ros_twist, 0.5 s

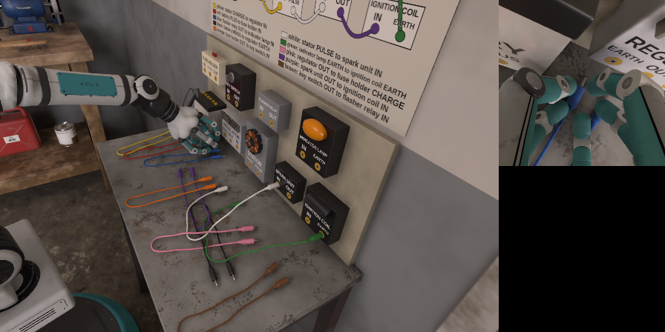R 654 -50 38, 62 -31 -72, -63 -75 -22, 28, tips 0 -22 147, 20 -7 147, 13 17 147, -13 18 146, -21 -7 147. Base. Camera 145 -693 553, 59 55 -59, 71 -70 5

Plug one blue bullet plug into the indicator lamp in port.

twist: {linear: {x: -0.001, y: 0.000, z: -0.008}, angular: {x: -0.01, y: -0.01, z: -0.03}}
gripper: {position: 0.028}
thumb: {thumb_x: 0.000, thumb_y: 0.000, thumb_z: 0.000}
index: {index_x: 0.000, index_y: 0.000, index_z: 0.000}
middle: {middle_x: 0.000, middle_y: 0.000, middle_z: 0.000}
ring: {ring_x: 0.000, ring_y: 0.000, ring_z: 0.000}
little: {little_x: 0.000, little_y: 0.000, little_z: 0.000}
cmd_vel: {linear: {x: 0.000, y: 0.000}, angular: {z: 0.000}}
